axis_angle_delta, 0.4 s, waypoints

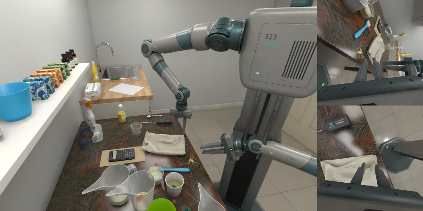R 65 -412 866, 0 0 -100, -22 98 0, 38. L 162 -216 881, 8 -86 -50, -4 -50 86, 20. Camera 862 -38 1508, -73 -50 -46, -56 83 0

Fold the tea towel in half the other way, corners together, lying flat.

right position: -0.7 -0.1 -1.6; rotation: 0.00 0.00 1.00 24.3; gripper: 3.3
left position: 0.0 0.0 0.0
